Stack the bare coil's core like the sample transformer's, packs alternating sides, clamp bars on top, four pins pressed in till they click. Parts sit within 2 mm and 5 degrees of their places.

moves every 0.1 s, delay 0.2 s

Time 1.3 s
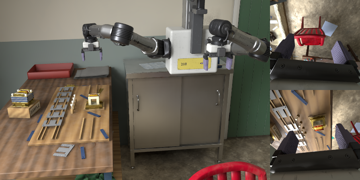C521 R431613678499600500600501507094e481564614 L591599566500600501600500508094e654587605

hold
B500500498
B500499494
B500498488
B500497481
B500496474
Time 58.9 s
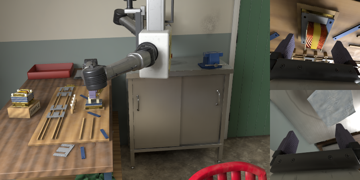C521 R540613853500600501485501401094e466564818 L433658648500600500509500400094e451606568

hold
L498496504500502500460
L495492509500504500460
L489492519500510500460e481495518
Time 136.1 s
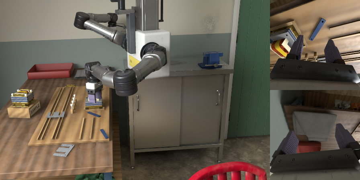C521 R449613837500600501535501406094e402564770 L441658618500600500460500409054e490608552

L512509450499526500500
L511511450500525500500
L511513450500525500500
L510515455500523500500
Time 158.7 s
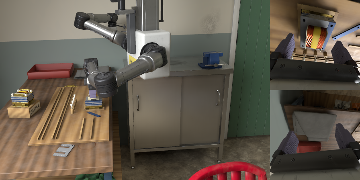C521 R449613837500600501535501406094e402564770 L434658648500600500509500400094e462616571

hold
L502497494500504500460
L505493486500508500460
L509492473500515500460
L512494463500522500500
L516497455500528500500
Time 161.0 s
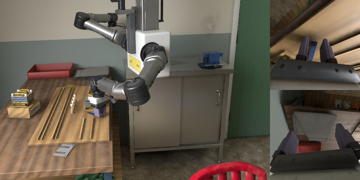C521 R449613837500600501535501406094e402564770 L447676611500600499437500423030e500618550

hold
L500501500500500500470
hold
hold
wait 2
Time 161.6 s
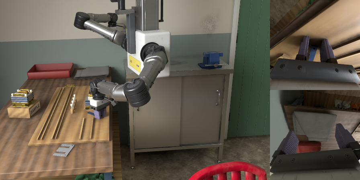C521 R449613837500600501535501406094e402564770 L447678611500600499437500423030e500620550

hold
hold
hold
hold
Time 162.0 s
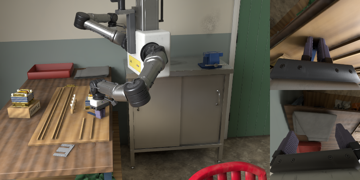C521 R449613837500600501535501406094e402564770 L447678611500600499437500423015e500620550

hold
L499492499
L499482500
L499469505500498500500
L500461512500496500500
L501457524500490500500e479482504
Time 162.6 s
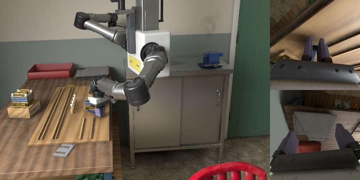C521 R449613837500600501535501406094e402564770 L447672612500600499438500422015e499617549

L503460535500484500500
L503469546500479500500
L502479553501476500500
L502489558501474500500
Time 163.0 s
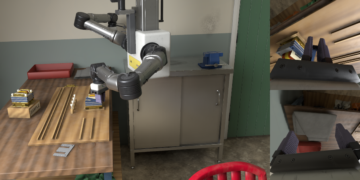C521 R449613837500600501535501406094e402564770 L448656625500600499455499411015e487611553

L502497558501473500500
L501505554500474500500
L500510548501477500500
L499514536501482500500
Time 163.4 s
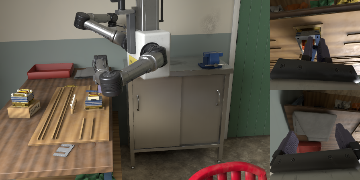C521 R449613837500600501535501406094e402564770 L448653646500600499486499401015e470613564

L499516522501488500500
L498517506
L497516497500498500500e504506497
L498510496
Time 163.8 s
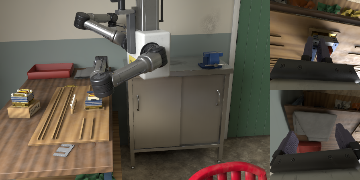C521 R449613837500600501535501406094e402564770 L447660659500600500509500400015e457620578

hold
hold
hold
L499502499
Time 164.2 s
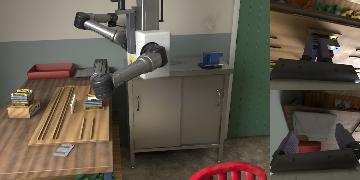C521 R449613837500600501535501406094e402564770 L447663658501600500509500400015e458621577

L498504498
L499505498
L499505499
hold
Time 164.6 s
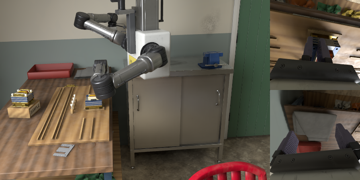C521 R449613837500600501535501406094e402564770 L446664657501600500509500400015e459621577

L500501500
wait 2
L500499500500500500540
L500498500500500500540
L500498500500500500540
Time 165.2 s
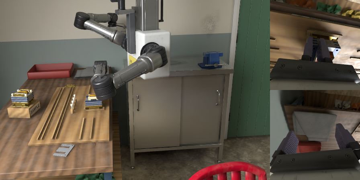C521 R449613837500600501535501406094e402564770 L446665657501600500509500400015e459622576

L500497500500500500540
L501493500500500500540
L502487498500500500540
L502483490500499500540
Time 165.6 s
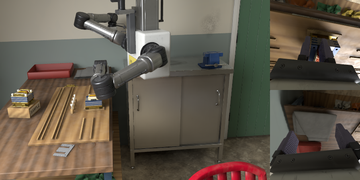C521 R449613837500600501535501406094e402564770 L446664657501600500509500400029e459621576

L501481480500496500535
L497485466500491500500
L492489456500487500500
L490495448500485500500
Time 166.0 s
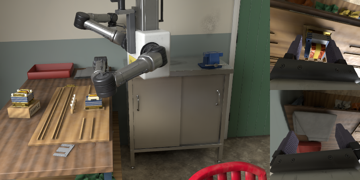C521 R449613837500600501535501406094e402564770 L447657652501600500513500401065e461617573

L489498445500484500500
L488502444500484500500
L486504444499485500500
L484505444499485500500
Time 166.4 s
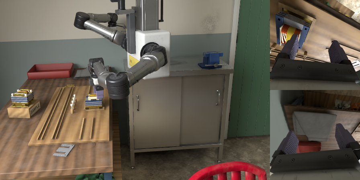C521 R449613837500600501535501406094e402564770 L443655627501600501537501407078e482613556

L484504444500485500500
L485505445500486500500e530493487
L486506445499486500500
L484507445499485500500
